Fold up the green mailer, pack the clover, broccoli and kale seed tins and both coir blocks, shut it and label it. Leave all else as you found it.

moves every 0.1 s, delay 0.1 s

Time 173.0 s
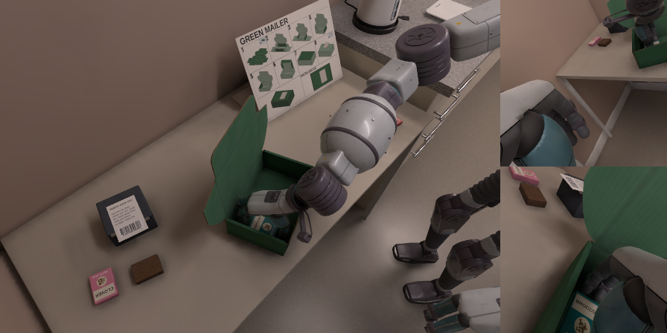C553 R512701350500600500409500542092t521501653i530614654m506614654e611620424 L599668282493600499599507511047t521475653i530409655m506408655e724616219

R499453500e490481515
R500450500e489478515
R507458505e492483520
R516469513500499499500
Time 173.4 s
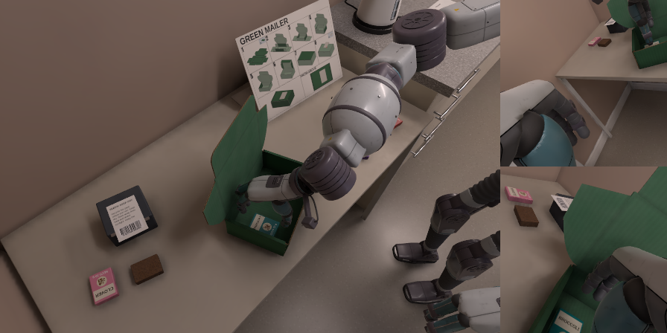C553 R512683350499600500409499542092t521501653i530614654m506614654e608613429 L599668282493600499599507511047t521475653i530409655m506408655e724616219

R525481521500497499500
R533493529500496499500
R537498533500496499500e508506553
R539499534500496499500e510504552
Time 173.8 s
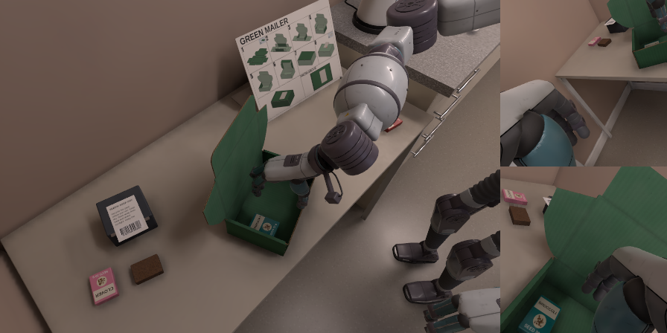C553 R524676360499600500407499538092t521501653i530614654m506614654e608613446 L599668282493600499599507510047t521475653i530409655m506408655e724616219

R539499533500496498500e513503550
R540500533500496498500e515503548
R540500534500496498500e516502546
R539500534500496498500e518501545
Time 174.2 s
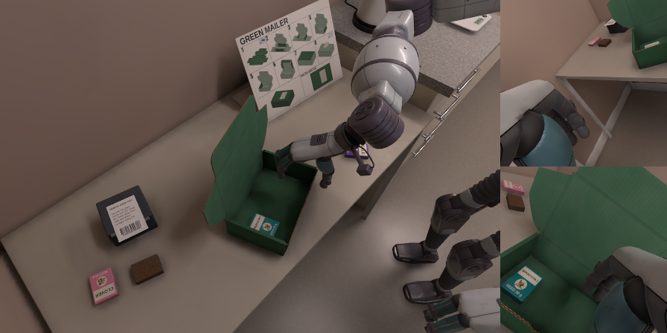C553 R540675373499600500405499532092t521501653i530614654m506614654e613614468 L599668282493600499599507511047t521475653i530409655m506408655e724616219

R539500534500496498500e519500543
R539500533501496499500e520499543
R540501533501496499500e522498542
R539500533500496498500e523497541
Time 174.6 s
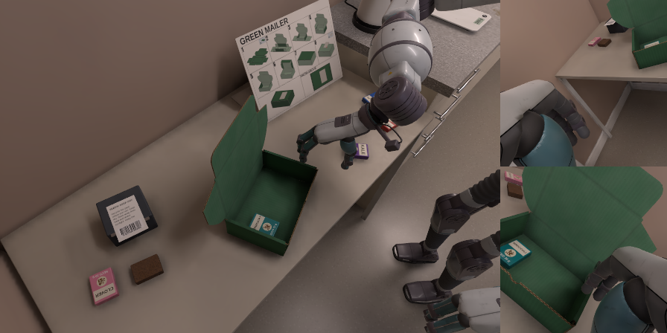C553 R557674387499600500404499527092t521501653i530614654m506614654e622614486 L599668282493600499599507511047t521475653i530409655m506408655e724616219

R539499534500496498500e525495541
R540501534500496498500e527495540
R539499534500496499500e529493539
R539499534500496499500e530491538
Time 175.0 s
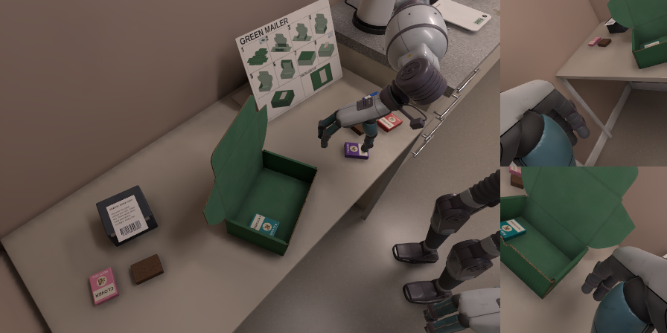C553 R573674401499600500402499521092t521501653i530614654m506614654e632613504 L599668282493600499599507511047t521475653i530409655m506408655e724616219

R539501532500496499500e531491536
R536504530500497499500e532492533
R528514524500498499500
R516530514500498499500
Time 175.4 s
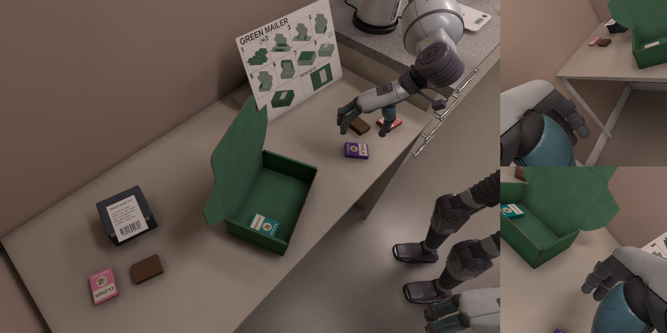C553 R588674414499600499401499516092t521501653i530614654m506614654e646609519 L599667282493600499599507511047t521475653i530409655m506408655e724616219

R507533505
R501517501
R499503500
hold
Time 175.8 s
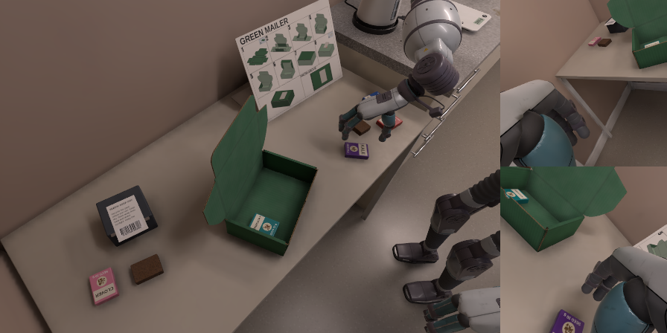C553 R591684416500600499401500515092t521501653i530614654m506614654e651612522 L599668282493600499599507511047t521475653i530409655m506408655e724616219

hold
hold
R500516503t500499500i500501500m500502500e500503499
R500531504t500496500i500505500m500505500e503509498
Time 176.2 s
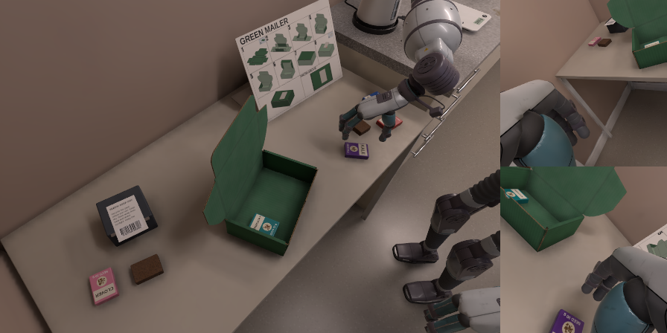C553 R591684416500600499401500515092t521501653i530614654m506614654e652612522 L599667282493600499599507511047t521475653i530409655m506408655e724616219

R500535504t500494500i500507500m500507500e505512497
R499527502m500505500e504510496
R500524501
R502522500
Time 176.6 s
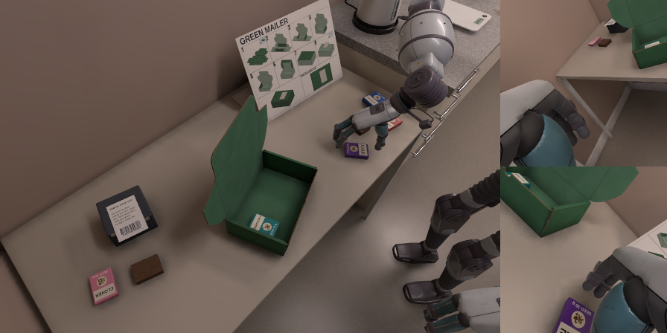C553 R591697418500600500401500515105t521495653i530621654m506621654e653616521 L599667282493600499599507511047t521475653i530409655m506408655e724616219

R500513500
hold
hold
hold
Rt500504500i500496500m500496500
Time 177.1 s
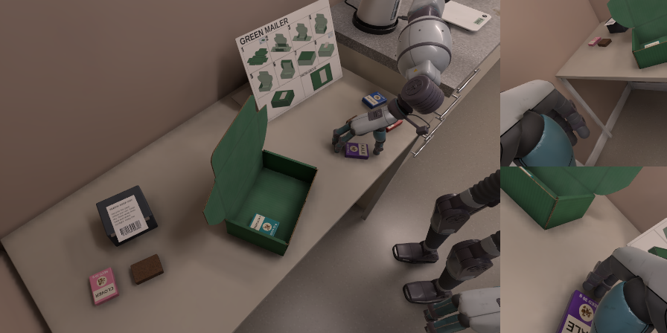C553 R591702418500600500401500515105t521495653i530621654m506620654e654619520 L599668282493600499599507511047t521475653i530409655m506408655e724616219

Rt500505500i500494500m500495500
Rt500505500m500495500
Rt500505500i500495500m500495500
Rt500505500i500494500m500495500
Rt500505500m500495500
Rt500505500i500495500m500495500
Rt500505500i500494500m500495500
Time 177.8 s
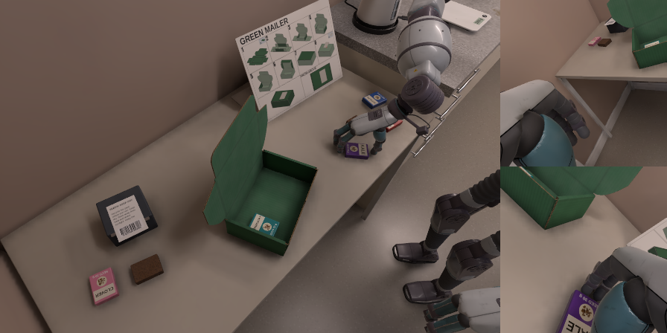C553 R591702418500600500401500515086t521505653i530610654m506613654e654619520 L599668282493600499599507511047t521475653i530409655m506408655e724616219

Rt500505500i500494500m500495500
Rt500505500i500495500m500495500
Rt500504500i500495500m500495500
Rt500504500i500499500m500495500
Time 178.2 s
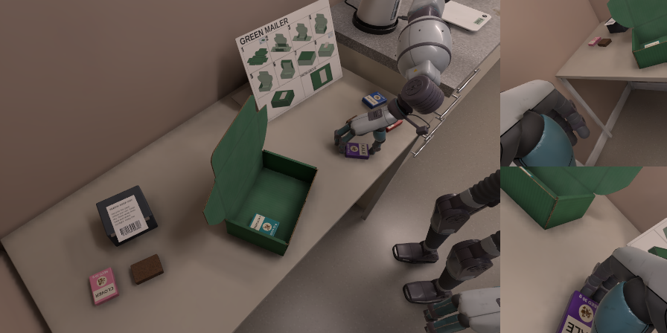C553 R591702418500600500401500515075t521510653i530604654m506608654e654619520 L599668282493600499599507511047t521475653i530409655m506408655e724616219

Rt500499500m500495500
Rm500495500
Rt500503500i500498500m500500501
Rt501512500i500494500m500499500
Rt501519499i500490500m500498500
R500489500t501520498i500489499m500496499
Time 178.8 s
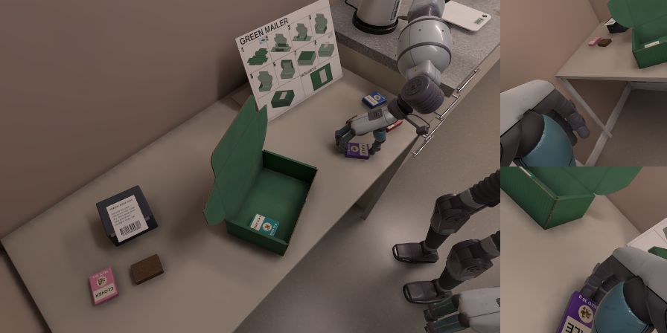C553 R591702418500600500401500515072t521511653i530603655m506603654e654619520 L599668282493600499599507511047t521475653i530409655m506408655e724616219

R499468500i500487499m500494499e495486504
R498452499m500493499e493479506
R498449498e492479505
R494456495501501499500e488484499
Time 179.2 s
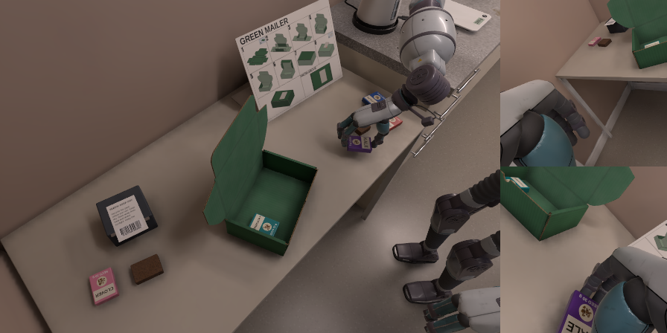C553 R591691418499600499401500515070t522513653i530603655m506604654e653614522 L599668282493600499599507511047t521475653i530409655m506408655e724616219

R484467488501502499500e481491489
R473480480500503500500e473499478
R463491473500504500500e468505469
R459498469500505499500e466509463
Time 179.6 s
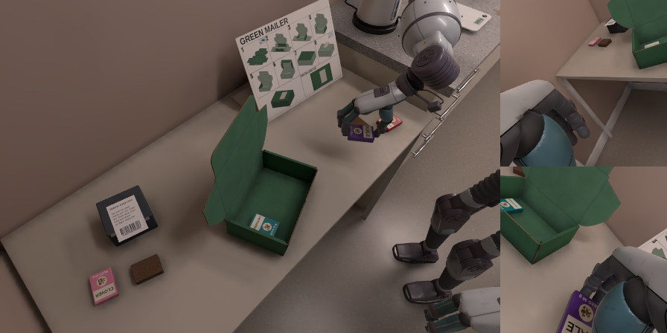C553 R585676413500600500402500517070t522513653i530603655m506603654e646610519 L600667283493600499599507511047t521475653i530409655m506408655e724616219

R457497467500505500500e467507460
R459500468501504501500e469506460
R459500469501504501500e471505459
R458499468500505501500e473504459
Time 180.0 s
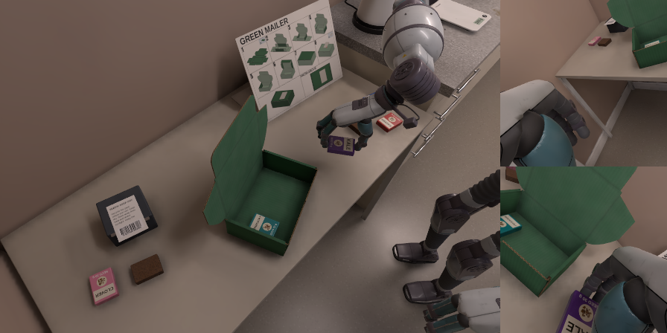C553 R567676400501600500403501524070t522513653i530603655m506603654e632613503 L599668282493600499599507511047t521475653i530409655m506408655e724616219

R458499468500505501500e475503458
R458500468500504501500e477502457
R458499468500504501500e479501457
R458499468500505501500e480499455
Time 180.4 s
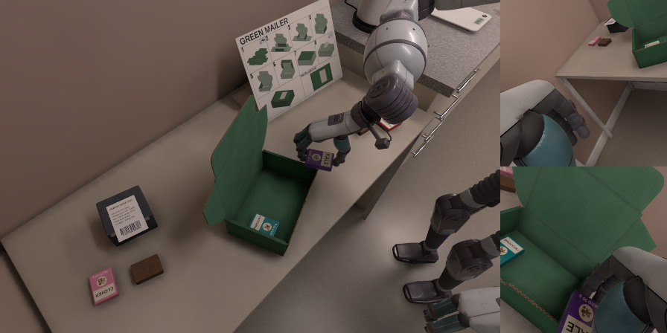C553 R550676387501600500405501531070t522513653i530603655m506603654e620614485 L599668282493600499599507511047t521475653i530409655m506408655e724616219

R458500468500505502500e481499454
R458500469500505502500e483497453
R458500469500504502500e485496451
R462504472500504502500e489497454
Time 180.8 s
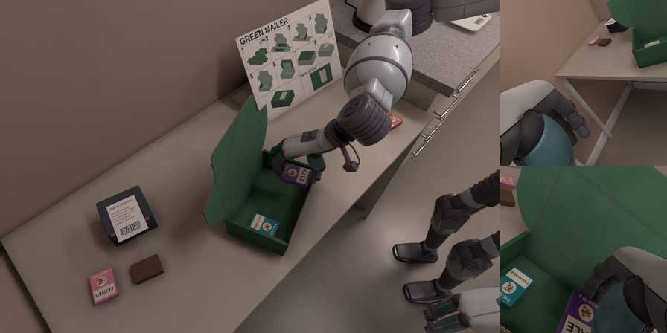C553 R532676374501600500407501537070t522513653i530603655m506603654e612613465 L599668282494600499599507511047t521475653i530409655m506408655e724616219

R471516478500503501500e494503461
R482519486e498506475
R492510495499501502500
hold
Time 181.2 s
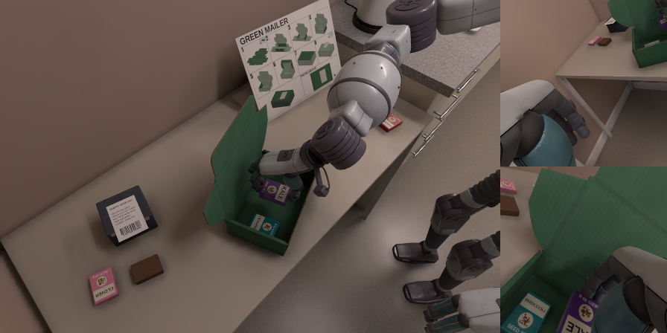C553 R519681364502600500409502541070t522513653i530603655m506603654e608613448 L599668282494600499599507511047t521475653i530409655m506408655e724616219

hold
hold
hold
R499501499
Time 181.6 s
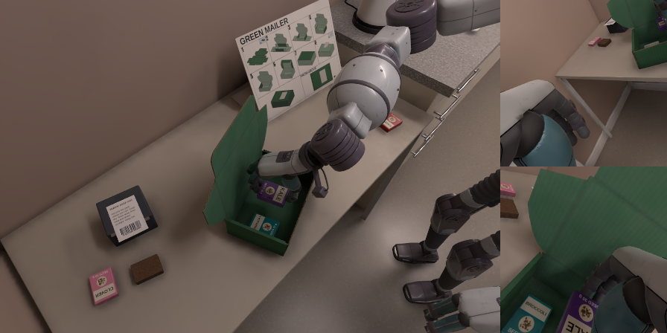C553 R519681364500600500409500542070t522513653i530603655m506603654e609614448 L600668283493600499599507511047t521475653i530409655m506408655e724616219

R499501499
hold
hold
R498519500
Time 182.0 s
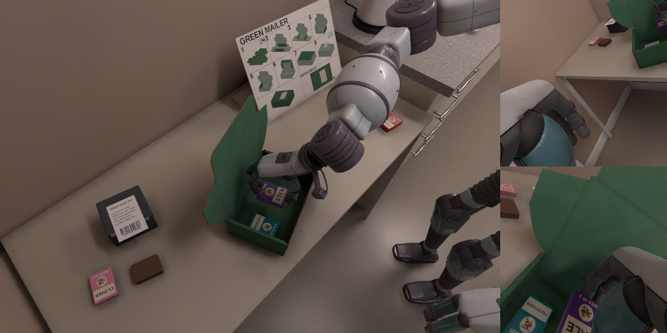C553 R518681364500600500409500542070t522513653i530603655m506603654e609614447 L599668282493600499599507511047t521475653i530409655m506408655e724616219

R496538500
R498543501501500500500e506516489
R497531500e504509492
R498524500
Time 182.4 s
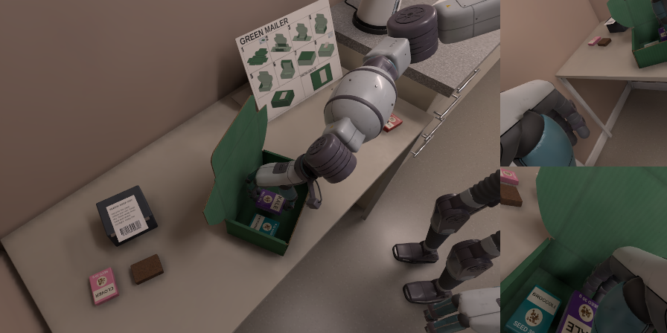C553 R518693364501600500409500542070t522513653i530603655m506603654e610619444 L599668282493600499599507511047t521475653i530409655m506408655e724616219

R501522500
R501512500t500518499i499487499m501493499
hold
hold
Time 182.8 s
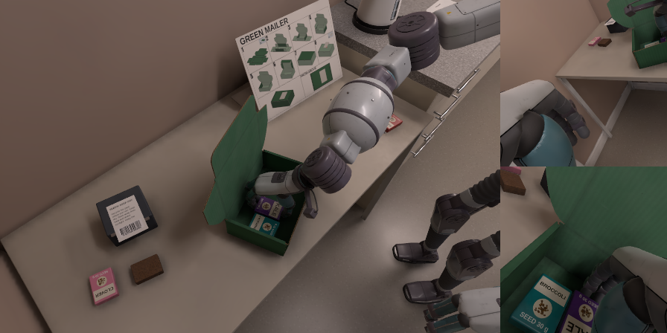C553 R517701364500600500409500542070t521513653i530603655m506603654e612622441 L599668282493600499599507511047t521475653i530409655m506408655e724616219

hold
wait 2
R500499501
hold
hold
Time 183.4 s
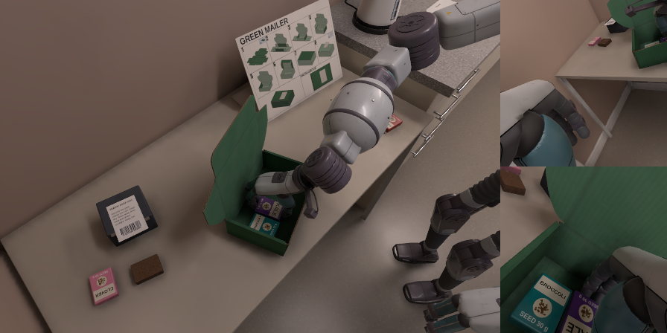C553 R517701364500600500409500542070t521512653i530602655m506603654e612622442 L599668282493600499599507511047t521475653i530409655m506408655e724616219

hold
Rt501514499i500491499m500495499
Rt500505500i500497500m500498500
Rt500499500i500501500m500501500
hold
Ri500501500m500501500
Rt500499500i500501500m500501500
Rt500497500i500503500m500503500
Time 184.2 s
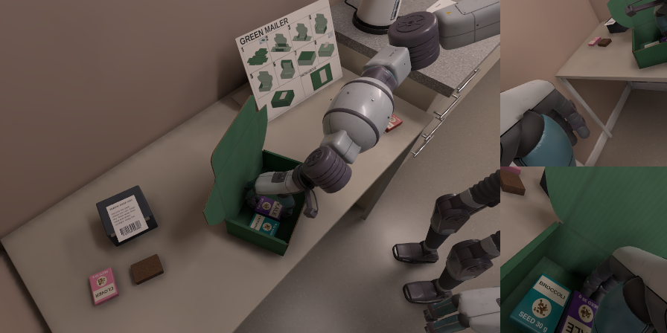C553 R517701364500600500409500542074t521510653i530604655m506605654e612622442 L599668282493600499599507511047t521475653i530409655m506408655e724616219

Rt500493500i500507500m500508500
Rt500491500i500509500m500512500
R500500500t500494500m500512500
Rm500509499
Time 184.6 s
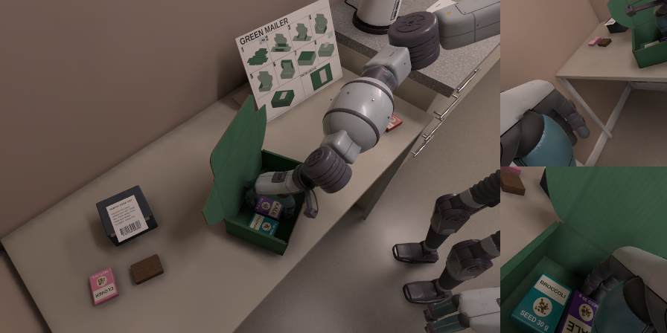C553 R517701364500600500409500542090t521503653i530612655m506614655e612622442 L599668282493600499599507511047t521475653i530409655m506408655e724616219

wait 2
Rm499500500
Rm500499500
Rm500497501
R500497500m500496501
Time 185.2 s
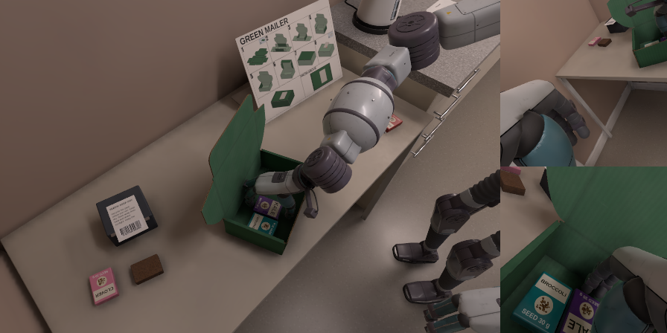C553 R517701364500600500409500542095t521501653i530614655m506620654e612622442 L599668282493600499599507511047t521475653i530409655m506408655e724616219

R500479500m500496501
R500459500m500497500e492482511
R500448500500499500500e491477513
R503451502e492479515
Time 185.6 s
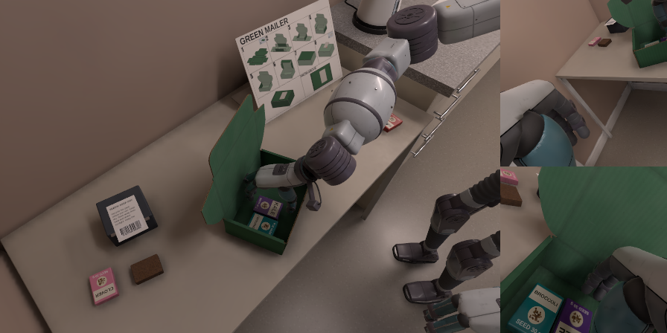C553 R517690364499600500409499542093t521501653i530614655m506615655e610619444 L599667282493600499599507511047t521475653i530409655m506408655e724616219

R513462509500496499500e497486526
R523473517500493499500e502491539
R532483525500490499500e508495550
R539490530500488499500e513497555
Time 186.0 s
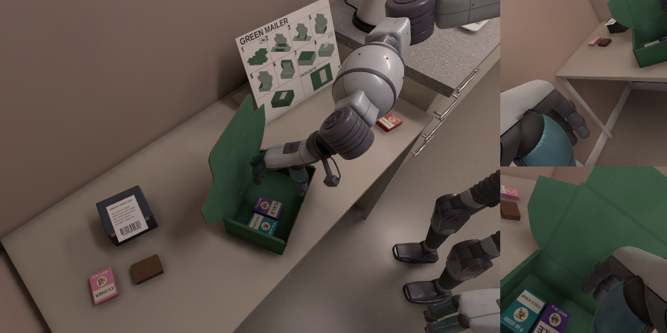C553 R524675368499600500406499535092t521501653i530614655m506615654e609612455 L599668282493600499599507511047t521475653i530409655m506408655e724616219

R542493532500487499500
R542493531500486499500
R542494530500486498500
R542494530500487498500e522492551
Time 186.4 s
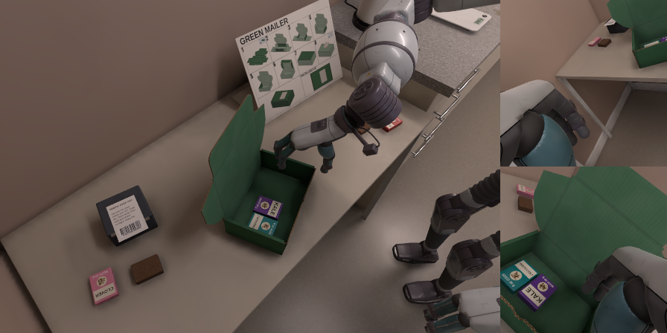C553 R541672381498600500401498516092t521501653i530614655m506615654e616611479 L599668283493600499599507510047t521475653i530409655m506408655e724616219

R542494531500487498500e524489551
R541495533500487498500e527488550
R539497535500487499500e531489550
R536499537500486499500e535487549
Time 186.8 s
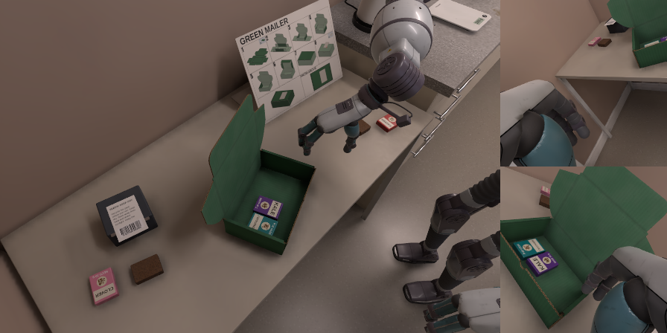C553 R558669394499600501400499498092t521501653i530614655m506615654e627608500 L599668282493600499599507511047t521475653i530409655m506408655e724616219

R535502540500486498500e538486548
R532502541499487499500e541484547
R532505542499487499500
R532504542500487499500
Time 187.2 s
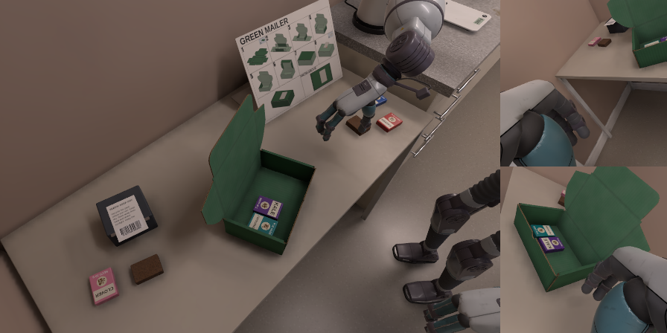C553 R573670410499600500402499478092t521501653i530614655m506615654e642602519 L599668282493600499599507511047t521475653i530409655m506408655e724616219

R532503543500487499500
R532504542499487499500
R532504542499487499500
R532504542500487499500e548473529
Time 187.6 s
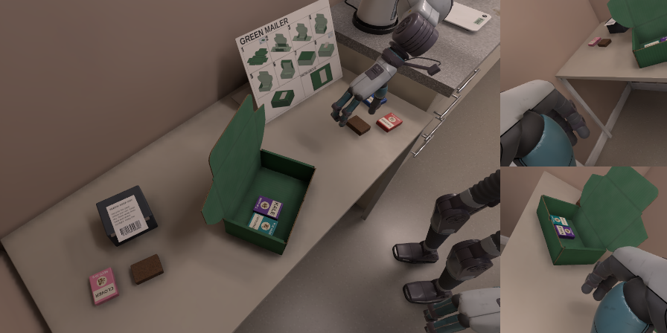C553 R586671427499600500408499460092t521501653i530614655m506615654e662595536 L599668282493600499599507511047t521475653i530409655m506408655e724616219

R530506541500487499500
R527510537499488499500
R518525525499493498500
R508535513500497499500
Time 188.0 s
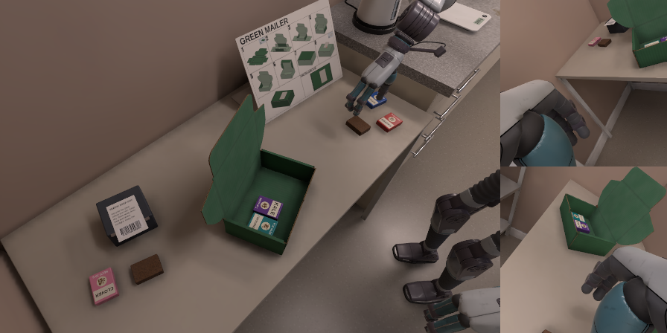C553 R598675443499600500417499445092t521501653i530614655m506615654e682585546 L600668282493600499599507511047t521475653i530409655m506408655e724616219

R503528504
R500511501
hold
hold
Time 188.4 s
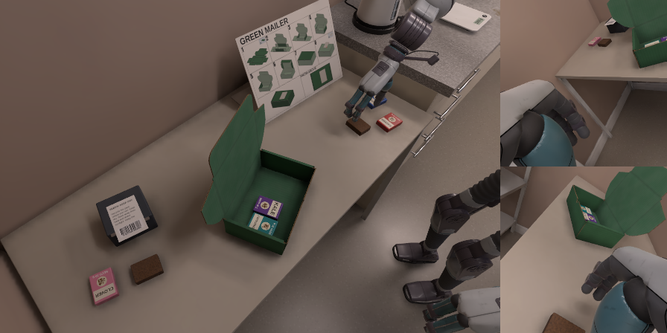C553 R599684445500600500418500443092t521501653i530614655m506615654e684587546 L599668282493600499599507511047t521475653i530409655m506408655e724616219

hold
hold
R498516501t501503500i500496500m500497500
R497531501t501505500i500495500m500495500
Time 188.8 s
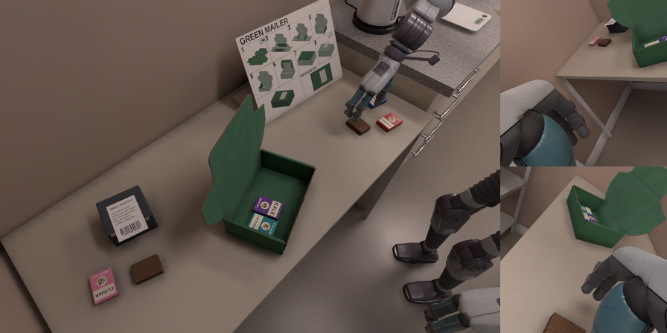C553 R599684445499600500418500443092t521501653i530614655m506615654e683587546 L599668282493600499599507511047t521475653i530409655m506408655e724616219

R498535501i500495500m500495500
R499527501499500500500t500503500i500498500m500499500e492509495
R500524500t500513500i500491500m500496500e493508496
R500521500500500500500t500501500i500499500m500499500
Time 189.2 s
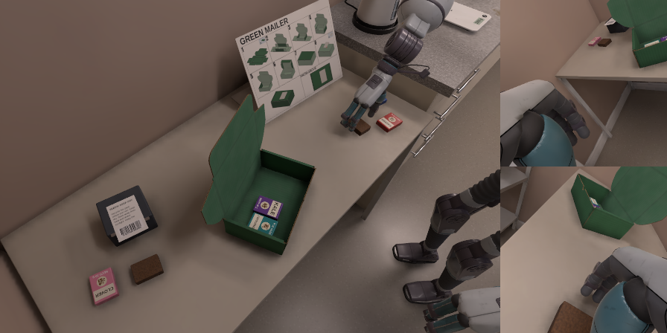C553 R599697445500600499418500443082t522506653i530608655m506610654e680592544 L599668282493600499599507511047t521475653i530409655m506408655e724616219

R501514500t500499500i500501500m500499500
hold
hold
hold
Rt500501500i500498500m500498500
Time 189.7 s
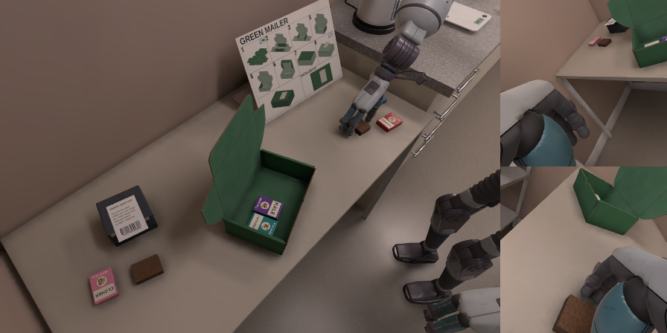C553 R599702445500600500418500443080t521508653i530608655m506609654e679595543 L599668282493600499599507511047t521475653i530409655m506408655e724616219

Rt500505500i500495500m500495500
hold
Rt500505500i500495500m500495500
Rt500504500i500495500m500495500
Rt500504500i500495500m500495500
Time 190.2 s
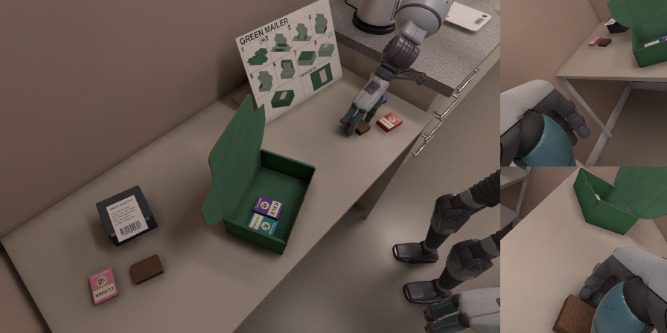C553 R599702445500600500418500443069t521513653i530602655m506603654e679595543 L599668282493600499599507511047t521475653i530409655m506408655e724616219

Rt500504500i500495500m500495500
Rt500504500i500495500m500495500
Rt500504500i500495500m500495500
Rt500504500i500495500m500495500
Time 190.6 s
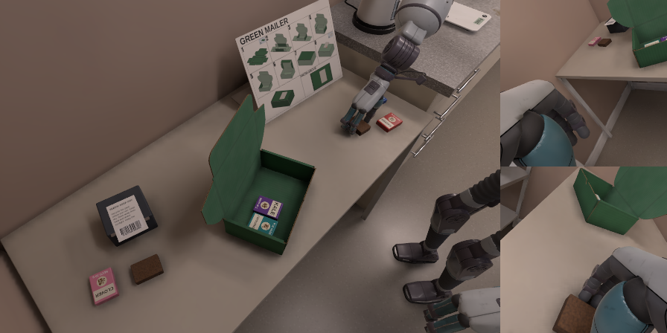C553 R599702445500600500418500443058t522518653i530595655m506597655e679595543 L599668282493600499599507511047t521475653i530409655m506408655e724616219

Rt500504500i500495500m500495500
Rt500504500i500495500m500495500
Rt500504500i500495500m500495500
Rt500499500i500499500m500495500
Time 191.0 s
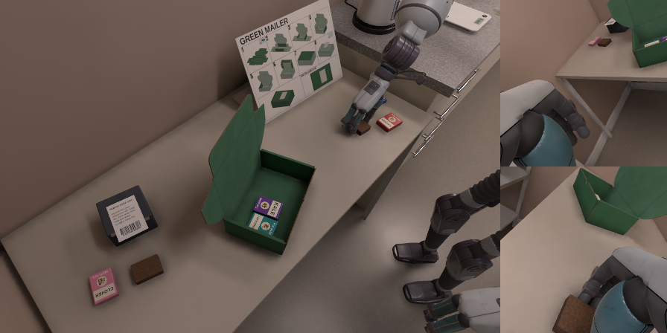C553 R599702445500600500418500443048t522522653i530590655m506591655e679595543 L599668282493600499599507511047t521475653i530409655m506408655e724616219

Rt500503500i500498500m500499500
Rt500511499i500494499m500498499
Rt501518497i500490498m500497499
Rt501519496i500489497m500495498
Rt501519496i500487497m500492498
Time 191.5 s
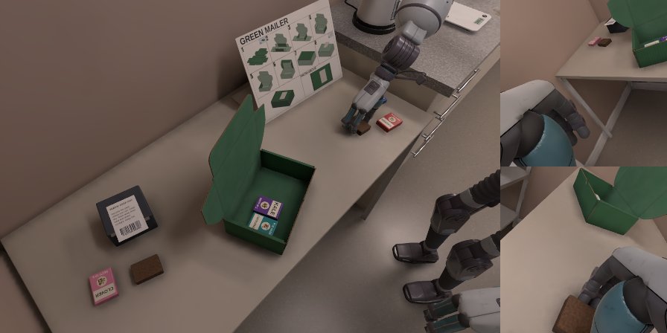C553 R599702445500600500418500443046t521523653i530589655m506590655e679595543 L599668282493600499599507511047t521475653i530409655m506408655e724616219

hold
hold
R500479500
R499458500
R498447499
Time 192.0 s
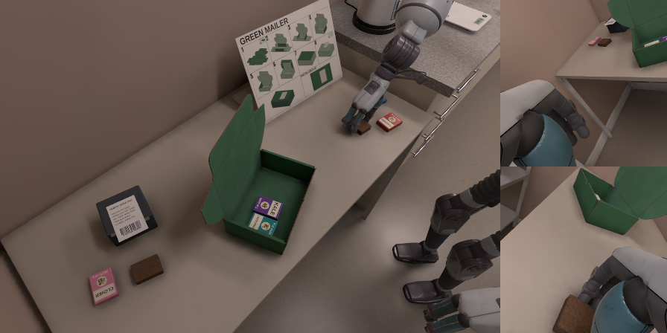C553 R599699445500600500418500443045t521524653i530588654m506589654e680594544 L599668282493600499599507511047t521475653i530409655m506408655e724616219

R498452497500501500500
R491461491500504500500
R481472483500507499500
R471486474500511499500e465510485
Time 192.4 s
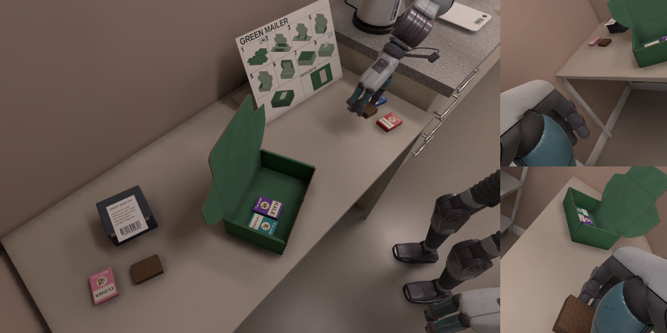C553 R597679444499600500416499446045t521524653i530588654m506589654e682587546 L600667282493600499599507511047t521475653i530409655m506408655e724616219

R463495469501514500500
R461499465501515500500
R462500464500515500500
R462499464500515501500
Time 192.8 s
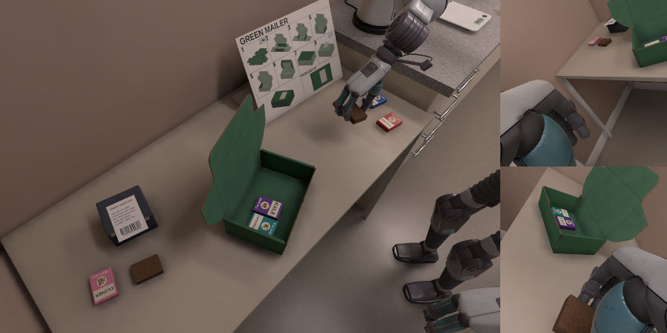C553 R583676432501600500408501462045t521524653i530588654m506589654e665593538 L599668282493600499599507511047t521475653i530409655m506408655e724616219

R462500465501515501500e454520463
R461500465501516501500e455518460
R460500464501516501500e457517458
R461500464501515501500e460517455
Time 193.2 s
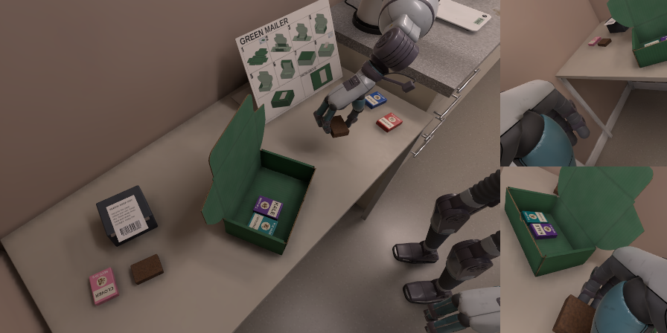C553 R567675417501600499401501483045t521524653i530588654m506589654e647602523 L599668282493600499599507511047t521475653i530409655m506408655e724616219

R461500465501515501500e462515453
R461500465500516501500e464513451
R461500465500516501500e466512449
R462500464501515502500e468510447
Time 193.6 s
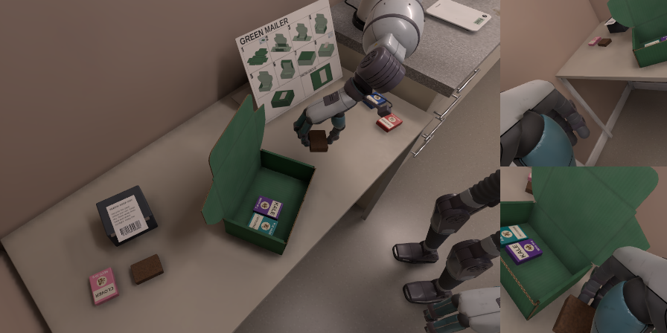C553 R550675403501600499400501506045t521524653i530588654m506589654e630608504 L599668282493600499599507511047t521475653i530409655m506408655e724616219

R461500464501515502500e470508445
R461500464501515501500e472506442
R462502466501515501500e476505442
R469510472501513501500e483506450
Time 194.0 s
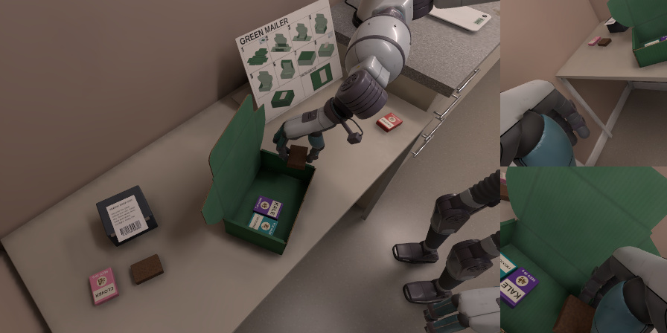C553 R534675388501600499404501528045t521524653i530588654m506589654e617611481 L599668282494600499599507511047t521475653i530409655m506408655e724616219

R478519480501509501500
R489516490
R496506497500502502500
hold
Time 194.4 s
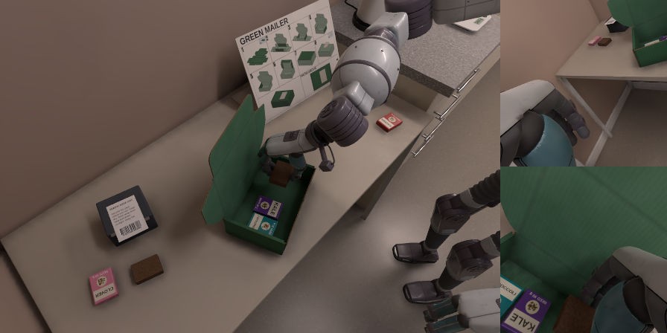C553 R524681379502600500409501540045t521524653i530588654m506589655e612614465 L599668282494600499599507511047t521475653i530409655m506408655e724616219

hold
hold
hold
R499501500
